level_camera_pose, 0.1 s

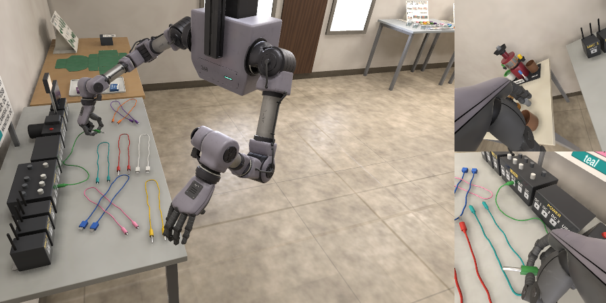R -566 818 1274, 44 89 8, -62 37 -70, 2, tips 15 33 108, 22 55 109, 5 45 63, -12 43 56, -28 40 51. L -69 635 575, 0 100 0, 67 0 74, 96, tips 15 12 123, 26 -106 124, 5 -106 125, -16 -106 122, -40 -102 103. Base. Camera 897, 4 57 82, 100 -6 0
R358704568544589508438537430002t500500500i500500500m500500500r500500500l500500500 L483659394500600500567500574096t500500500i500500500m500500500r500500500l500500500 B500500500

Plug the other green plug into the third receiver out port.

R358704565540592504428534439000t503510496i499491495m500500499r500500501
